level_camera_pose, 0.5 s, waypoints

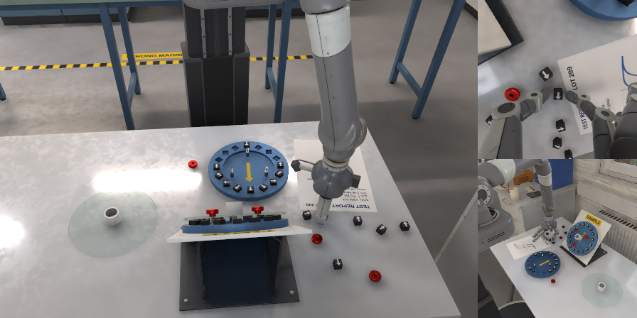R 232 832 688, 2 100 3, 39 -3 92, 29, tips 0 -27 176, 30 124 157, 0 25 178, -30 123 159. Base. Camera 1600, 0 69 73, 100 -1 0
R558708422502600503539497592029t500500500i500500500m500500500r500500500 B500500500

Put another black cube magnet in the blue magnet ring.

R558708422502600503539497592016t500508500m500492501r500503497
